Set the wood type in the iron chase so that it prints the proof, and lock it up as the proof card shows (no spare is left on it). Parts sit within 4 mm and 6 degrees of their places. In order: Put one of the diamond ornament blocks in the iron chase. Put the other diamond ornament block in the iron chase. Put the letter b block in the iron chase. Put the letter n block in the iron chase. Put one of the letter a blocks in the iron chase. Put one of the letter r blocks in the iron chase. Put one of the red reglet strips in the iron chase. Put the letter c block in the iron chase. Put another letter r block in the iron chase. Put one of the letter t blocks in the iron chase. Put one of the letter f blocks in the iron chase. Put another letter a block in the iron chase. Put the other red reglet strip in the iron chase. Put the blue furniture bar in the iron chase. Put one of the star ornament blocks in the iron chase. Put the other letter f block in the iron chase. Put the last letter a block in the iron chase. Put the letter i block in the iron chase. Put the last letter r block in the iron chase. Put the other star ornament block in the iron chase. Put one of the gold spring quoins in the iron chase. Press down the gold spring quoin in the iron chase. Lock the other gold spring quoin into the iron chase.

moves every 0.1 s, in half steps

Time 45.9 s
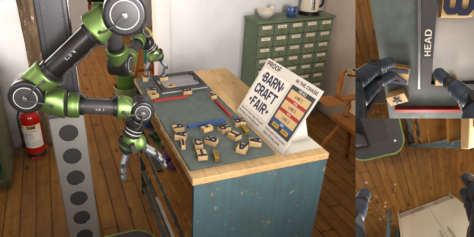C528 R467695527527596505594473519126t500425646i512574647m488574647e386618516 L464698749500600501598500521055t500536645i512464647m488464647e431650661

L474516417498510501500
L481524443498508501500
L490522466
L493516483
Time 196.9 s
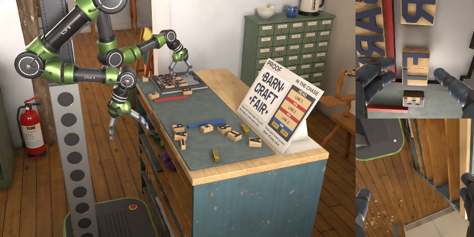C528 R446695594527596505595473517126t500425646i512574647m488574647e365617583 L498700760499600500597501526055t500537645i512464647m488464647e414654703

L496482457504556495500
L496480443506574494500
L494482432507588493500
L498482427508594490500
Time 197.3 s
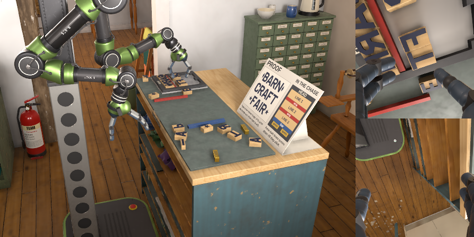C528 R446695594527596505595473517126t500425646i512574647m488574647e365617583 L497697752503600503599498489056t500537645i512464647m488465647e410654701

L497482426509598489500
L498482425512598490500
L498480427514598488500
L498482427515596490500
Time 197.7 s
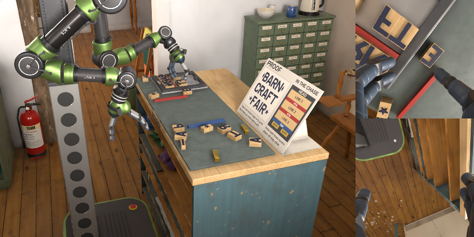C528 R446695594527596505595473517126t500425646i512574647m488574647e365617583 L497693738513599507572495431056t500537645i512464647m488465647e408655698

L498484427518596488500
L497484426520596487500
L494486425523596485500
L494488425525596484500
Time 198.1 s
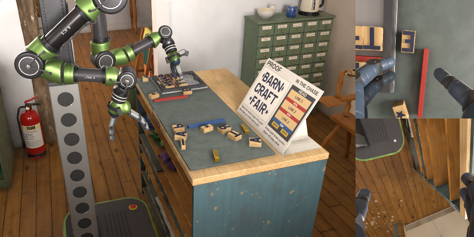C528 R446695593527596505595473517126t500425646i512574647m488574647e365617583 L497691725526596509524503403056t500537645i512464647m488465647e405655697

L495490427528594481500
L496490428531592477500
L495490427534590475500
L495490427536590471500
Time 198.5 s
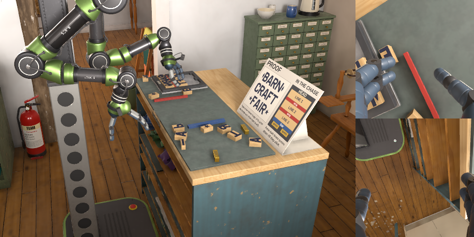C528 R446695593527596505595473517126t500425646i512574647m488574647e365617583 L497689713544590509472523407056t500537645i512464647m488465647e400654695

L495490427537590473500
L496492428541588478500
L496494428541586483500
L497494430544584483500
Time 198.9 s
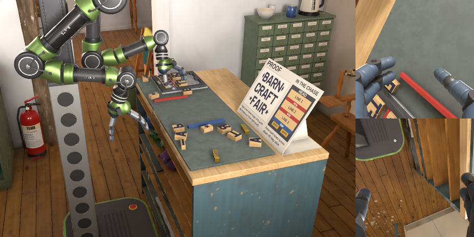C528 R446695593527596505595473517126t500425646i512574647m488574647e365617583 L496687700558581502436548440056t500537645i512464647m488465647e393653695

L497498430542582484500
L499498429543582486500
L499498429546580489500
L499498429547580491500
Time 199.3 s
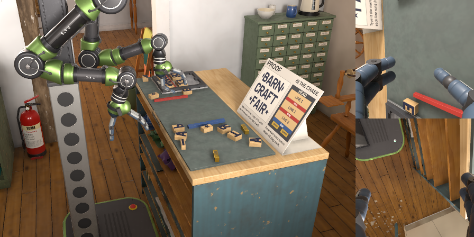C528 R446695593527596505595473517126t500425646i512574647m488574647e365617583 L496687688564577494423563491056t500537645i512464647m488465647e391653699

L499498429547580491500
L499498429547580491500
L499500429546580494500
L499502429547580498500
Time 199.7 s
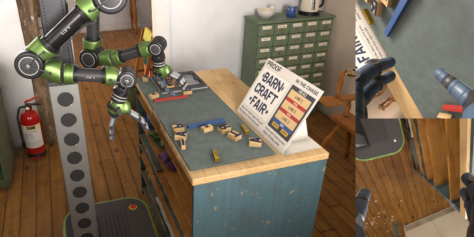C528 R446695593527596505595473517126t500425646i512574647m488574647e365617583 L496687676562577485434562543056t500537645i512464647m488465647e393653702

L500502431549580501500
L502502430549580501500
L502504430548582504500
L499506429548584511500
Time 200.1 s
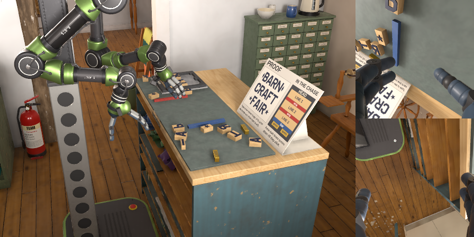C528 R446695593527596505595473517126t500425646i512574647m488574647e365617583 L496688664552583480465542584056t500537645i512464647m488465647e399654702

L499508429548586514500
L499512426547588517500
L499512426546588515500
L498514427542590513500
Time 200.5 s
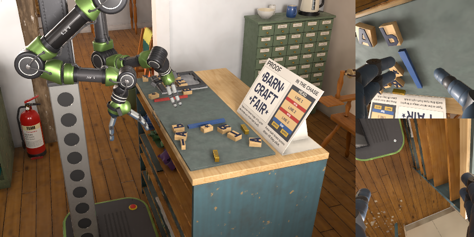C528 R446695593527596505595473517126t500425646i512574647m488574647e365617583 L495690653536591482505518598056t500537645i512464647m488465647e408655697

L498514427538592511500
L500518428534594511500
L500520428531594511500
L502520430529594512500
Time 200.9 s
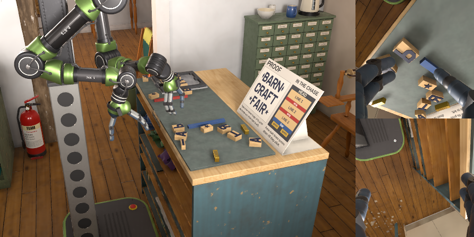C528 R446695593527596505595473517126t500425646i512574647m488574647e365617583 L495693639519597488561498579056t500537645i512464647m488465647e413654692

L502520430527596511500
L502520430523596509500
L502520430519596507500
L500522431517596508500
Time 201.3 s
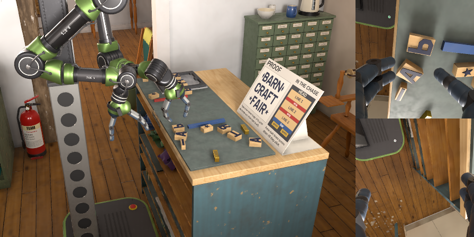C528 R446696593527596505595473517126t500425646i512574647m488574647e365617583 L495697626507600495594495533056t500537645i512464647m488465647e416654688

L500522435513590508500
L499520443509578506500
L500518457506560506500
L499516469503542505500
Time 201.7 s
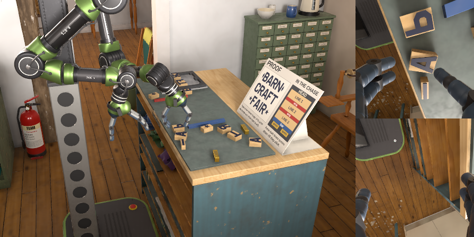C528 R446696593527596505595473517126t500425646i512574647m488574647e365617583 L495700617502600499599498489056t500537645i512464647m488465647e419653684

L501514483503526505500
hold
hold
L500500500
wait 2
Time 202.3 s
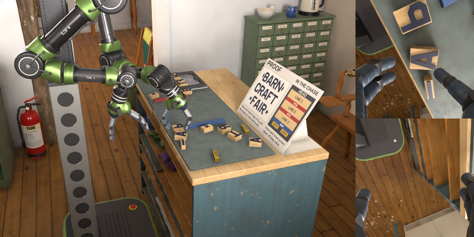C528 R446696593527596505595473517126t500425646i512574647m488574647e365617583 L495702615500600500598500481056t500537645i512464647m488465647e420652683

L514504503500496500500t500502500i500498500m500498500
L528510506500492500500
L528518506
L515526505
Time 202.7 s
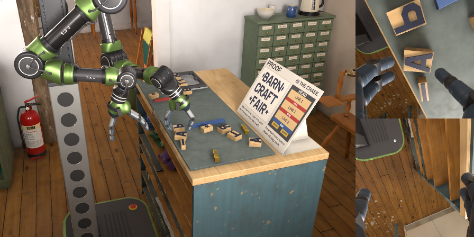C528 R446696593527596505595473517126t500425646i512574647m488574647e365617583 L498703616500600500599500484058t500538645i512463647m488463647e422652682

L504532502
L498534501
L498530501
L499524498
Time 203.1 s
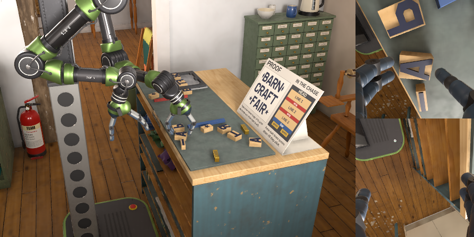C528 R446696593527596505595473517126t500425646i512574647m488574647e365617583 L499709616500600501599500485059t500538645i512462647m488463647e422652682

L500516500
L500510500
hold
hold
